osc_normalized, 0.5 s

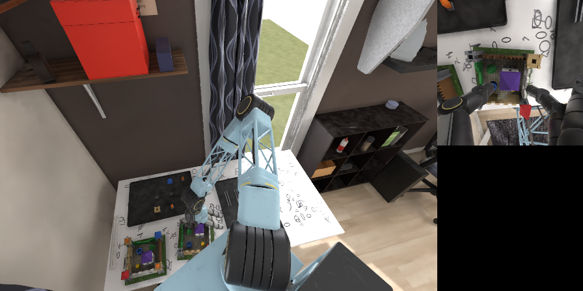R 421 -33 149, -2 -1 -100, -55 -83 1, 66, tips 0 -46 175, 30 125 157, 0 43 178, -30 120 161. Base. Camera 3 154 1233, 55 -43 -72, -62 -79 0

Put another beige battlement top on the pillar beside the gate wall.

[0.000, -0.002, 0.045, 0.000, 0.000, 0.000, 0.12, 0.000, 0.000, 0.000, 0.000, 0.000, 0.000, 0.000, 0.000, 0.000, 0.000, -0.015, 0.013, 0.000, 0.000, 0.000]
